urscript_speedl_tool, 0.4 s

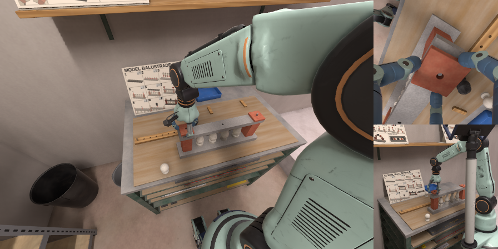R -1 440 343, 0 100 0, -26 0 96, 57, tips 0 -29 146, 34 21 146, -35 21 146. Base. Head -14 50. Camera 646, 0 77 64, 100 0 0

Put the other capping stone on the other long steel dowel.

speedl(in_tool([0.001, -0.002, 0.013, 0.00, 0.00, 0.00]), a=5)
rq_move(180)
set_thumb([0.000, 0.000, 0.000])
set_index([0.002, 0.000, 0.002])
set_middle([0.000, 0.000, 0.000])
set_base([0.000, 0.000, 0.000])
set_head([0.00, 0.00])
